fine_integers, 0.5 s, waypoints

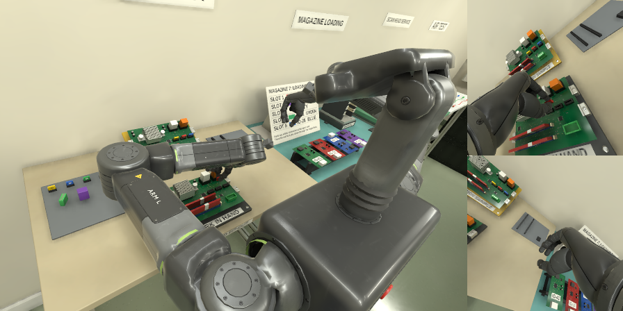R 412 -331 251, 0 0 -100, 100 0 0, 15, tips 15 32 125, 24 61 126, 6 62 125, -10 41 66, -22 39 59. L 418 -55 93, 6 1 -100, -100 -7 -6, 0, tips 15 -36 124, 17 -52 126, 6 -45 63, -10 -42 56, -22 -42 51. Camera -52 347 638, 58 -56 -59, -59 -79 16
41204,-33070,25088,-22181,-22229,58,1455,1517,3187,12471,2361,6123,12568,629,6161,12513,-1010,4062,6551,-2161,3939,5939,41801,-5479,9290,-22671,21100,-554,0,1485,-3647,12436,1668,-5187,12571,639,-4458,6265,-993,-4205,5622,-2182,-4203,5088

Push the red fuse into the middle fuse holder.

41237,-33033,25058,-22181,-22230,67,1453,1519,3132,12474,2425,6102,12568,634,6178,12514,-1013,4057,6508,-2111,3903,5948,41512,-5743,7171,-22819,21099,-556,0,1685,-4647,12136,1834,-4179,12199,639,-4460,6255,-993,-4305,5522,-2117,-4123,5144
